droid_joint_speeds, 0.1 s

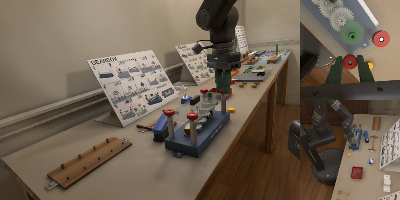R joints 44 30 110 0 40 113, 279 -299 117, 0 0 -100, 39 -92 0, 27. Torso joints 471. Base. Camera 437 336 287, 14 -95 -28, -99 -11 -12

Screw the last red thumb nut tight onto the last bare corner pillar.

[0.00, 0.00, 0.00, 0.00, -0.01, 2.05, 0.85, 0.000, 0.000, 0.000, 0.00]
